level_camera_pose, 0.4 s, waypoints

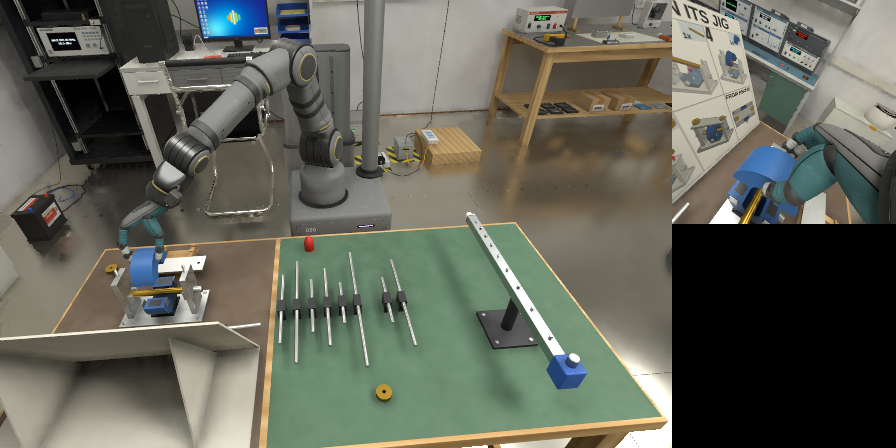R -382 479 549, 3 94 -34, -100 0 -7, 34, tips 12 16 104, 18 62 105, 4 63 105. Base. Camera 637, -1 60 80, 100 2 0
R405620387503594466400500493034t500500500i500500500m500500500 B500500500

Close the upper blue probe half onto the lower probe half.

R404626387502594467400500493019t504530490i499481494m500487496
